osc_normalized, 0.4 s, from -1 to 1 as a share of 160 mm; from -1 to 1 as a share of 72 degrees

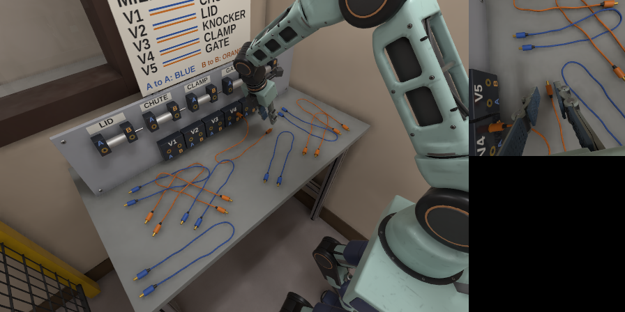R 551 -228 881, -3 -40 -91, -100 7 1, 30. Camera 179 384 1420, 46 -51 -72, -77 -64 -4

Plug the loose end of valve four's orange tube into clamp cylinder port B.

[-0.004, -0.005, -0.026, 0.002, -0.003, -0.005, 0.56]
